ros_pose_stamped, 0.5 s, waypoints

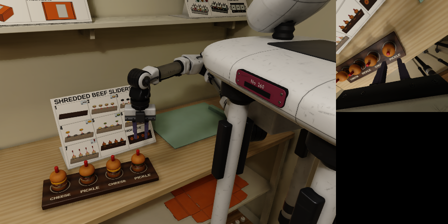R 443 322 180, 0 1 -100, -26 -96 -1, 29. Base. Camera -354 518 673, 84 -32 -43, -35 -94 2
pose: {position: {x: 0.4435, y: 0.3223, z: 0.1796}, orientation: {x: -0.991, y: 0.132, z: 0.003, w: 0.005}}
gripper: {position: 0.0287}
base: {forward: 0.0000, left: 0.0000, turn_left: 0.000}

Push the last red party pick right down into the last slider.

pose: {position: {x: 0.4034, y: 0.2601, z: 0.1901}, orientation: {x: -0.991, y: 0.133, z: 0.003, w: 0.003}}
gripper: {position: 0.1072}
base: {forward: -0.0004, left: 0.0002, turn_left: 0.000}
